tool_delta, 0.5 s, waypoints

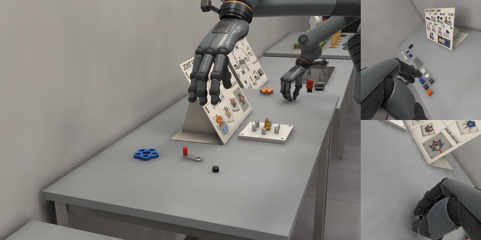R 464 532 1932, 0 100 0, -93 0 -37, 7, tips 17 35 124, 25 60 125, 6 57 125, -13 40 65. L 57 219 871, 0 100 0, 53 0 85, 96, tips 17 13 122, 29 -106 123, 6 -107 125, -18 -107 121. Camera 1373, -1 31 95, 100 3 0

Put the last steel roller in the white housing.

R517515484500501491493t501510496i500496499m500495497r500500495 L500500500500500500500
